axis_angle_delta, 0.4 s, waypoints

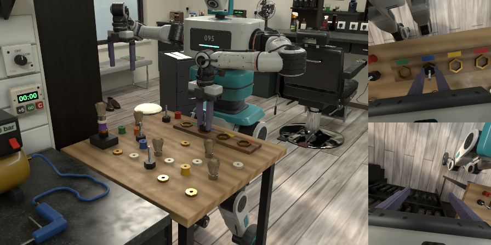R 256 -421 180, 0 0 -100, 0 100 0, 128. L 353 122 38, 0 0 -100, 7 100 0, 31. Base. Camera 1379 803 542, -74 -56 -37, -61 80 0

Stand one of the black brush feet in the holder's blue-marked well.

right position: 0.0 0.0 0.0
left position: 0.0 0.0 -0.2; rotation: -0.25 0.06 -0.97 1.0; gripper: 5.4
